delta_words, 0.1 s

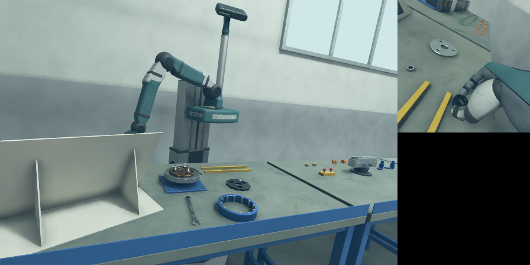R -380 389 943, 5 96 -26, -97 -2 -26, 15, tips 15 25 124, 16 65 125, 7 45 63. Base. Camera 404, 2 18 98, 100 -10 0

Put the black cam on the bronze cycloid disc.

R right 5 up 13 near 1 close 15t502511498i501489497m500500500 B500500500
